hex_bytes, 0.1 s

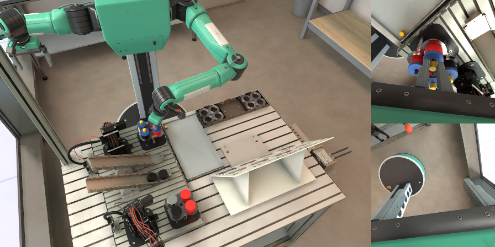R -644 757 922, -1 100 1, -98 -1 -21, 110. L -143 975 765, -23 97 12, -46 0 -89, 14. Base. Camera 1926, -1 78 62, 100 1 0

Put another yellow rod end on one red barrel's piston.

8008008008008008000008067FB811800800800FFF800800800
